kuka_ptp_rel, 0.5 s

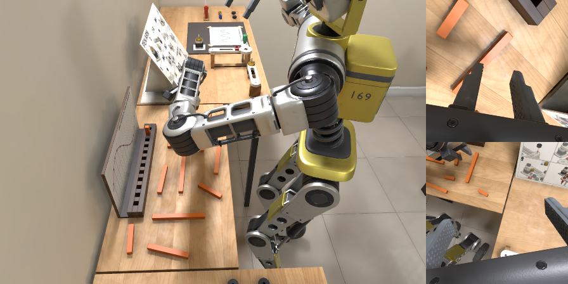R joints 41 64 11 129 -75 110 -172, 335 -279 377, 41 41 -82, 71 -70 1, 110. L joints 68 16 -83 96 -127 86 -52, 460 -1 93, 30 -5 -95, 72 -64 26, 34. Torso joints 439. Base. Camera 101 781 769, 21 -69 -69, -96 -29 0

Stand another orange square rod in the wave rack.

L: PTP_REL {A1 -5.99, A2 1.58, A3 6.74, A4 1.37, A5 5.61, A6 -5.41, A7 9.31}
